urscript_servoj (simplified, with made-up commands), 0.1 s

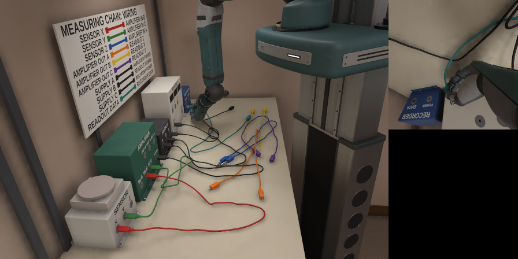R joints 74 85 97 -52 -155, 185 -548 59, 2 -100 -9, 32 9 -94, 7, tips 15 38 123, 23 60 125, 7 59 125. Torso joints 848. Base. Camera 581 651 567, -28 -85 -44, -93 35 -9
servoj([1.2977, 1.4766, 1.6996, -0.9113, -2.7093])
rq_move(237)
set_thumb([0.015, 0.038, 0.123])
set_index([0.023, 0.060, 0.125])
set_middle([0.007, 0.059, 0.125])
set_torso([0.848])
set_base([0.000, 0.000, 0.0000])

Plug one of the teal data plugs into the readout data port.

servoj([1.2829, 1.5138, 1.6436, -0.8924, -2.7054])
rq_move(255)
set_thumb([0.018, 0.057, 0.115])
set_index([0.021, 0.046, 0.119])
set_middle([0.006, 0.049, 0.119])
set_base([0.000, 0.000, 0.0001])
